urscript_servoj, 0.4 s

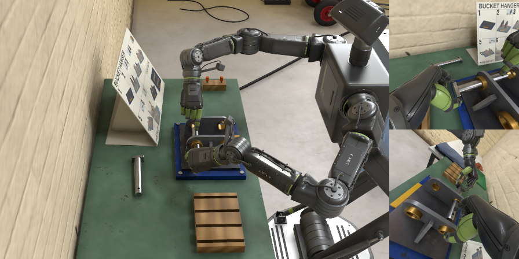R joints 90 15 -82 60 114 -71 -50, 558 18 963, -1 2 -100, -2 100 2, 42, tips 15 8 125, 15 85 126, 6 44 74, -10 40 66, -21 39 59. L joints 61 59 -58 100 77 -50 49, 556 207 937, 1 -58 -82, -100 -2 0, 22, tips 14 -21 124, 15 -71 125, 6 -45 63, -10 -43 56, -22 -42 50. Torso joints 366. Base. Camera 646 1501 2072, -4 -79 -61, -100 3 3
servoj([1.5629, 0.2580, -1.4226, 1.0401, 1.9857, -1.2435, -0.8645]) # right
rq_move(144) # right
set_thumb([0.015, 0.008, 0.125]) # right
set_index([0.015, 0.085, 0.126]) # right
set_middle([0.006, 0.044, 0.074]) # right
set_ring([-0.010, 0.040, 0.066]) # right
set_little([-0.021, 0.039, 0.059]) # right
servoj([1.0683, 1.0301, -1.0077, 1.7490, 1.3498, -0.8714, 0.8566]) # left
rq_move(196) # left
set_thumb([0.014, -0.021, 0.124]) # left
set_index([0.015, -0.071, 0.125]) # left
set_middle([0.006, -0.045, 0.063]) # left
set_ring([-0.010, -0.043, 0.056]) # left
set_little([-0.022, -0.042, 0.050]) # left
set_torso([0.366])
set_base([0.000, 0.000, 0.0000])

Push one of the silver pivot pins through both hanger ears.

set_thumb([0.015, 0.008, 0.124]) # right
set_index([0.016, 0.086, 0.126]) # right
set_middle([0.006, 0.044, 0.075]) # right
servoj([1.0726, 1.0116, -1.0124, 1.7617, 1.3191, -0.8782, 0.8921]) # left
rq_move(237) # left
set_thumb([0.018, -0.051, 0.115]) # left
set_index([0.020, -0.042, 0.114]) # left
set_middle([0.006, -0.044, 0.063]) # left
set_little([-0.021, -0.041, 0.051]) # left
set_base([0.000, 0.000, 0.0002])
